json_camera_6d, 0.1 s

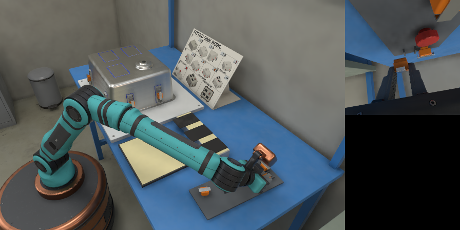R 330 221 921, 73 19 66, -47 -55 69, 23. Base. Camera 794, 0 -78 -63
{"arm": {"position": [0.330, 0.221, 0.921], "rotation": [-0.495, 0.811, 0.312, -0.472, -0.552, 0.687], "gripper": 0.023}, "base": [0.000, 0.000, 0.000]}

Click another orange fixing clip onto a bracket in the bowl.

{"arm": {"position": [0.321, 0.194, 0.925], "rotation": [-0.517, 0.803, 0.297, -0.472, -0.557, 0.684], "gripper": 0.000}, "base": [0.000, 0.000, 0.000]}
